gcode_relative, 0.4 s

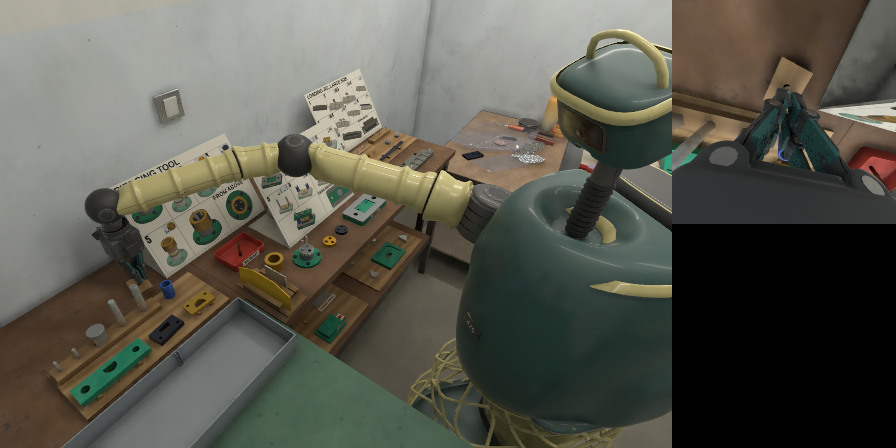R 977 -414 77, 0 0 -100, -74 -67 0, 5. Base. Camera 605 436 866, -17 -76 -63, -98 22 0

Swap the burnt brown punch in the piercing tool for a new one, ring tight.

G91 G1 X0.7 Y0.0 Z9.6 A0.0 B0.0 C0.0 S0.0
